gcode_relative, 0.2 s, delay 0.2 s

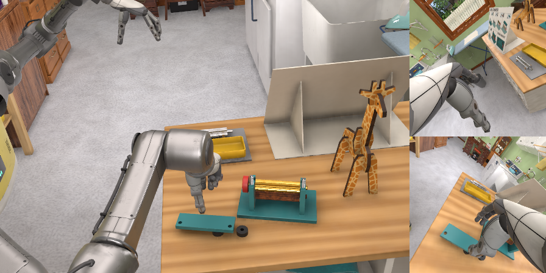R 582 -158 104, 0 0 -100, 36 93 0, 61, tips 12 12 134, 25 89 136, 7 89 135, -11 44 71. L 490 464 266, 0 0 -100, -100 0 0, 104, tips 9 10 133, 25 -112 135, 6 -113 135, -11 -113 131. Camera 510 -903 758, 10 83 -55, 98 -17 -8

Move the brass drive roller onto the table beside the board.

T1 G91 G1 X18.1 Y14.1 Z9.5 A0.0 B0.0 C0.0 S60.4
